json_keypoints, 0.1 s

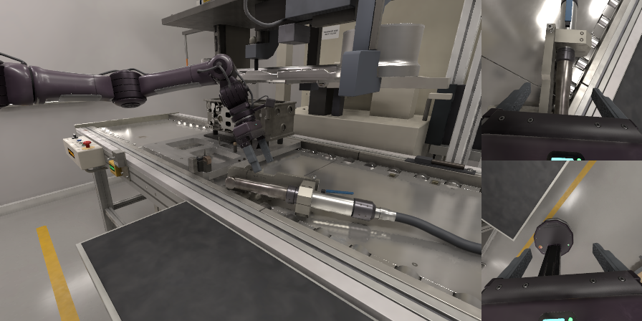R 341 -132 344, 0 0 -100, 0 -100 0, 110. L 678 361 122, 39 -25 -89, -36 -93 10, 110. Camera 631 -294 357, -2 94 -33, 100 2 -1
{"right": {"points": [340.7, -132.0, 464.1, 340.4, -67.1, 344.1, 340.7, -197.1, 344.2]}, "left": {"points": [631.1, 390.2, 228.2, 655.2, 300.2, 128.5, 701.6, 421.0, 115.5]}}

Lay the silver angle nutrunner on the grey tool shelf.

{"right": {"points": [340.5, -132.0, 464.4, 340.2, -66.9, 344.5, 340.6, -196.9, 344.4]}, "left": {"points": [653.7, 382.9, 217.4, 676.2, 295.2, 115.2, 722.4, 416.3, 104.3]}}
